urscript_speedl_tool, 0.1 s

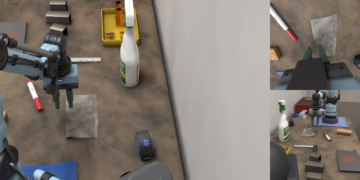R -197 907 897, 0 100 0, 99 0 10, 26. Camera 971, 1 69 72, 100 -1 0

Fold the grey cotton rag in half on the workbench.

speedl(in_tool([0.001, 0.000, -0.163, 0.00, 0.00, 0.00]), a=5)
rq_move(183)
